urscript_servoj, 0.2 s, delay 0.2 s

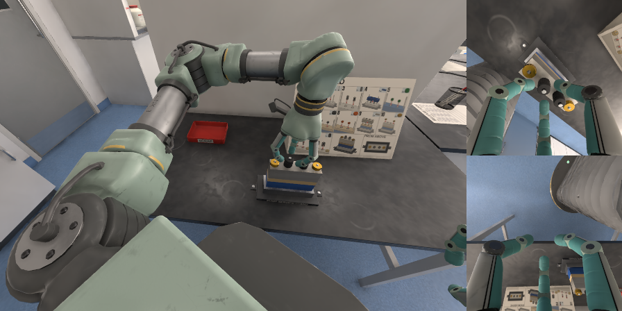R joints 94 45 -59 134 -121 145 126, 326 -204 1032, 0 0 -100, 0 100 0, 41, tips 0 -29 146, 24 14 146, -24 14 146. L joints 101 31 -84 109 -119 120 54, 447 115 990, 0 0 -100, 96 28 0, 37, tips 0 27 147, 23 -13 146, -23 -13 146. Torso joints 296. Base. Head 37 46. Camera 90 48 1332, 55 42 -72, 60 -80 0
servoj([1.6447, 0.7934, -1.0374, 2.3317, -2.1181, 2.5340, 2.2009]) # right
rq_move(182) # right
set_thumb([0.000, -0.029, 0.146]) # right
set_index([0.024, 0.014, 0.146]) # right
set_middle([-0.024, 0.014, 0.146]) # right
servoj([1.7628, 0.5430, -1.4741, 1.9019, -2.0716, 2.1011, 0.9419]) # left
rq_move(188) # left
set_thumb([0.000, 0.027, 0.147]) # left
set_index([0.023, -0.013, 0.146]) # left
set_middle([-0.023, -0.013, 0.146]) # left
set_torso([0.296])
set_base([0.000, 0.000, 0.0000])
set_head([0.6417, 0.8000])

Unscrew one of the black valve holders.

set_index([0.025, 0.014, 0.147]) # right
set_middle([-0.025, 0.014, 0.147]) # right
servoj([1.8562, 0.5452, -1.5950, 1.8998, -1.9496, 1.9678, -0.0386]) # left
set_index([0.023, -0.014, 0.146]) # left
set_middle([-0.024, -0.014, 0.147]) # left
set_head([0.6403, 0.7998])
